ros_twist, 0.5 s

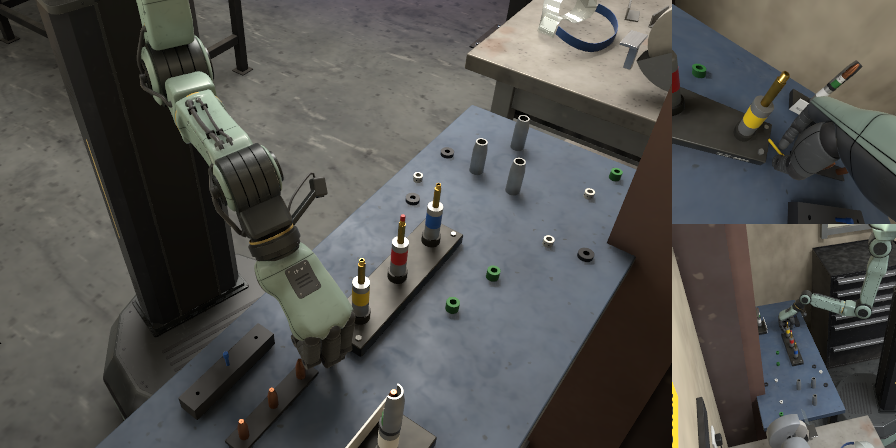R 576 -55 20, 0 0 -100, 100 0 0, 4, tips 19 40 149, 21 73 150, 8 52 89, -13 48 79. Base. Camera 1004 -349 767, -57 42 -70, 60 80 0

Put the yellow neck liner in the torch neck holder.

twist: {linear: {x: 0.002, y: 0.000, z: -0.004}, angular: {x: 0.00, y: 0.00, z: 0.00}}
gripper: {position: 0.000}
thumb: {thumb_x: 0.000, thumb_y: 0.014, thumb_z: 0.001}
index: {index_x: 0.002, index_y: -0.016, index_z: -0.001}
middle: {middle_x: 0.000, middle_y: 0.000, middle_z: 0.000}
ring: {ring_x: 0.000, ring_y: 0.002, ring_z: 0.002}
cmd_vel: {linear: {x: 0.000, y: 0.000}, angular: {z: 0.000}}
